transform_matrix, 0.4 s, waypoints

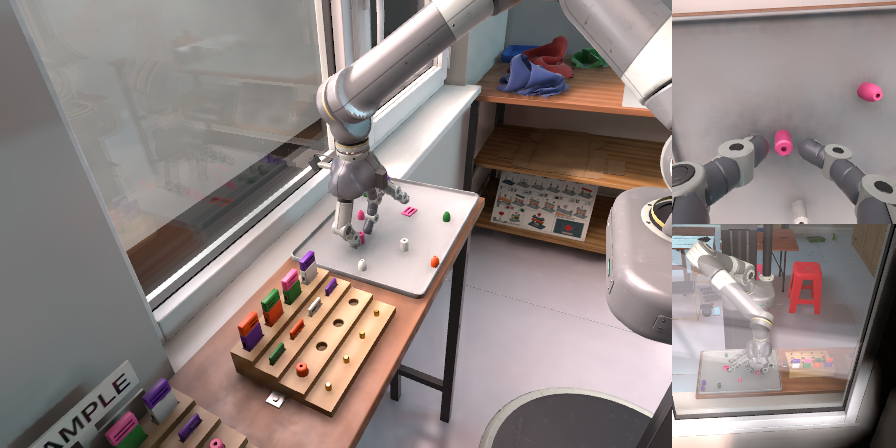R 586 28 34, -1 -5 -100, -17 -98 5, 25, tips 0 -25 176, 30 125 157, 0 23 178, -30 124 157. Camera 271 692 552, 40 -72 -56, -90 -44 -8
matrix: 0.985 -0.173 -0.008 0.586 -0.173 -0.983 -0.053 0.028 0.001 0.054 -0.999 0.034; gripper: 0.025; thumb: 0.000 -0.025 0.176; index: 0.030 0.125 0.157; middle: 0.000 0.023 0.178; ring: -0.030 0.124 0.157

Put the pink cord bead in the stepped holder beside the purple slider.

matrix: 0.985 -0.173 -0.007 0.586 -0.173 -0.983 -0.054 0.028 0.002 0.054 -0.999 0.035; gripper: 0.014; thumb: 0.000 -0.020 0.176; middle: 0.000 0.018 0.178; ring: -0.030 0.124 0.158
